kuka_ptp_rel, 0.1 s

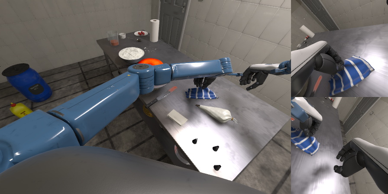R joints 45 50 -24 84 63 -75 -8, 835 -497 138, 0 0 -100, 94 34 0, 30, tips 22 41 176, 30 93 178, 6 92 178, -17 93 173, -39 96 155. L joints 76 -11 -85 55 38 -79 78, 854 -256 61, 0 0 -100, -99 -14 0, 0, tips 21 -57 177, 30 -75 179, 6 -71 179, -18 -70 173, -39 -73 155. Torso joints 381. Camera 136 13 652, 65 16 -75, 23 -97 0

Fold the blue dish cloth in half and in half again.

R: GRIP(29.9)
L: PTP_REL {A1 0.20, A2 0.02, A3 0.19, A4 -0.30, A5 0.15, A6 0.10, A7 -0.38}
